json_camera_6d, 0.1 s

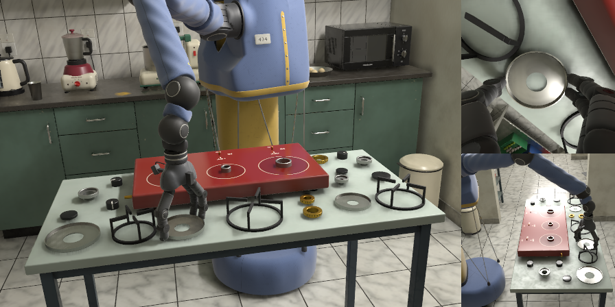R -132 185 1282, 5 94 35, 58 -31 75, 115, tips 0 -73 177, 15 64 178, -15 65 178. Base. Camera 632, -5 -94 -34
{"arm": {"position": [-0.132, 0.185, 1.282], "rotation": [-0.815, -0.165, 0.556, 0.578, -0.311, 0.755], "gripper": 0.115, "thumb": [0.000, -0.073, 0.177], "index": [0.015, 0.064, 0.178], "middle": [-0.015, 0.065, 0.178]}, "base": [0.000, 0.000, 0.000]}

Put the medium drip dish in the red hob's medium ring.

{"arm": {"position": [-0.134, 0.168, 1.275], "rotation": [-0.815, -0.164, 0.556, 0.578, -0.310, 0.755], "gripper": 0.100, "thumb": [0.000, -0.055, 0.178], "index": [0.015, 0.051, 0.178], "middle": [-0.015, 0.051, 0.178]}, "base": [0.000, 0.000, 0.000]}
